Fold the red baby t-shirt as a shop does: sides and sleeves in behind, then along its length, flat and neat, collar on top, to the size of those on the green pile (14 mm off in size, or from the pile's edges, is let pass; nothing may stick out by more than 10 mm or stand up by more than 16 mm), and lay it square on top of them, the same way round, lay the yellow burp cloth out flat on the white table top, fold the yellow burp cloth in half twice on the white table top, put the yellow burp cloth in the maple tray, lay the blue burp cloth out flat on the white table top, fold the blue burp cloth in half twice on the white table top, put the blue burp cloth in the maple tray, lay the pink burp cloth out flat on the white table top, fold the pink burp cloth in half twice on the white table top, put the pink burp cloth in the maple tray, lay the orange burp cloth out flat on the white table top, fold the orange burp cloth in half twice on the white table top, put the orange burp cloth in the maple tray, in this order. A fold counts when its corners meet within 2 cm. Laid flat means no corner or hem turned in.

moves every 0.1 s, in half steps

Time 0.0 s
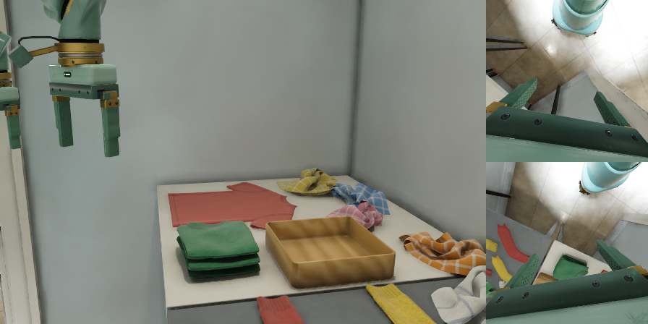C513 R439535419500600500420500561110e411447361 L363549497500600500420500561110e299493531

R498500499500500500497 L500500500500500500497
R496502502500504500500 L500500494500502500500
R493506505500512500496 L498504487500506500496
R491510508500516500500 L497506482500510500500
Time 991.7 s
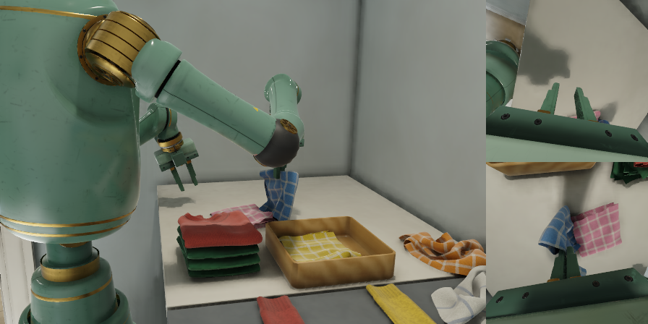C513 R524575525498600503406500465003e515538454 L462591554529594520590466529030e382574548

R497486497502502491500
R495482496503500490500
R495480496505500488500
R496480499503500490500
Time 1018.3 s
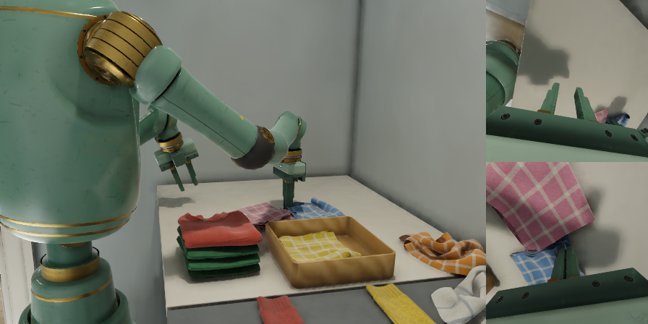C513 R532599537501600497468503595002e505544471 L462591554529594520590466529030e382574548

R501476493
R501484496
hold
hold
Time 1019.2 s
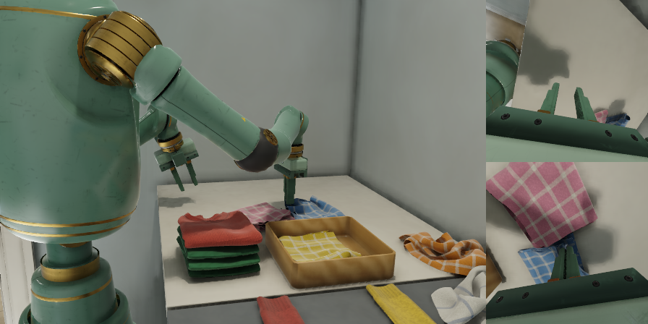C513 R532596534501600500467500594002e506545466 L462591554529594519590466529030e382574548

R494500485512496505500
R494504492513496503500
R493510496513496506500
R493516502510496506500
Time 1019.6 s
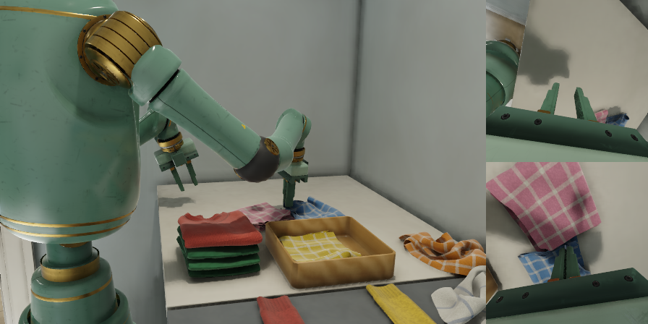C513 R531597532497599510465490593002e506548460 L462591554529594520590466529030e382574548

R492518506509498505500
R495510506
R499502502503500500500
hold
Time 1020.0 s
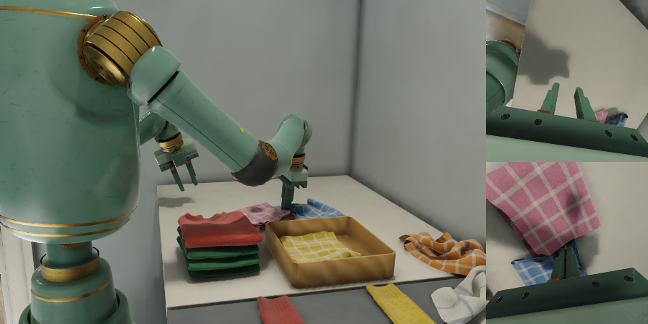C513 R530599533495599514464485592002e505549459 L462591554529594520590466529030e382574548

hold
R498500506500500500514
R497500510499500502518
R496498515
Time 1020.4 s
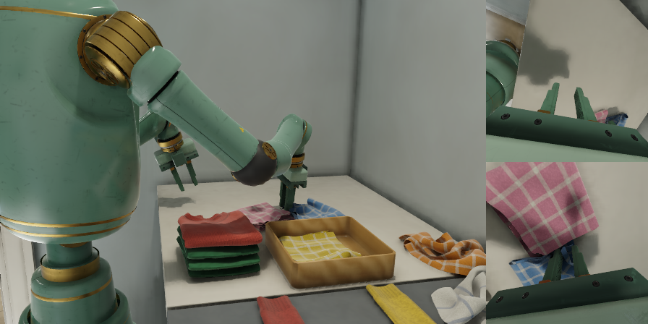C513 R529599534494599514464485592020e505549460 L462591554529594520590466529030e382574548

R493498518
R490500521
R492502519
R493496515
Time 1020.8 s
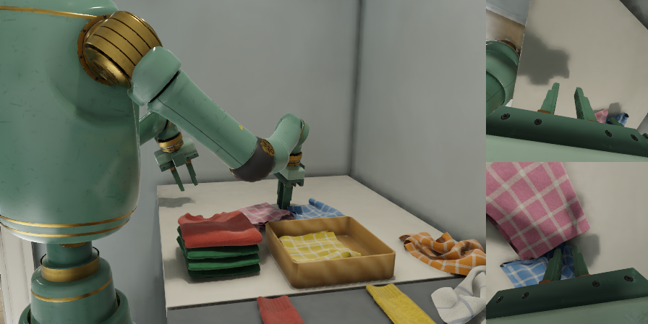C513 R528600538494599513464485592020e504548464 L462591554529594520590466529030e382574548

R495490509
R498484506
R500482503
R499486502
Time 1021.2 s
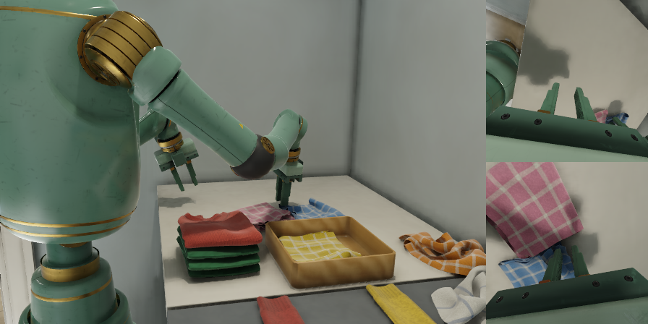C513 R527597540494599513464485592020e505547465 L462591554529594520590466529030e382574548

R500494500
hold
hold
R515498479498492499500
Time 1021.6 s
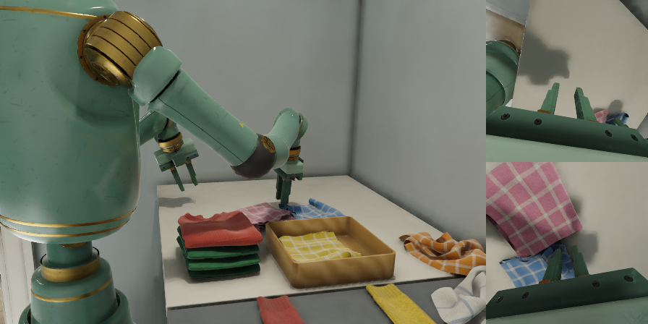C513 R528596540494599513463485592020e505547465 L462591554529594520590466529030e382574548

R532496459497484497504
R537496450497482497500
R532496453498484499500
R519498471498490499500
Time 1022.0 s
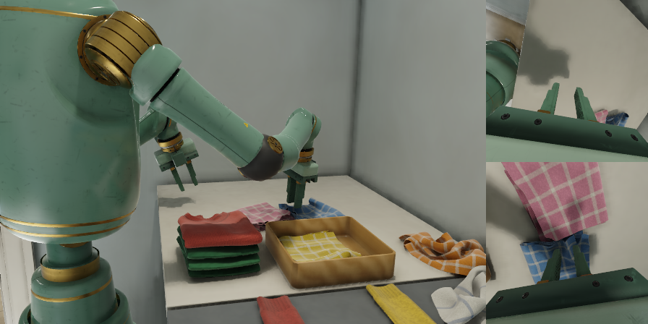C513 R535595530494599511452488587024e508546459 L462591554529594520590466529030e382574548

hold
R500500500
hold
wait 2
R498500499
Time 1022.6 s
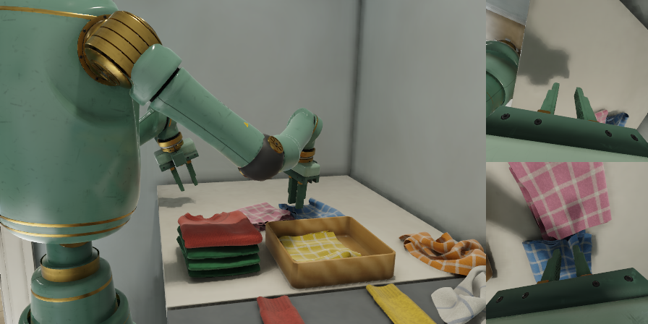C513 R535596529494599511451488587024e508546458 L462591554529594520590466529030e382574548

R498504499
R498508499
R497510500
R498510499
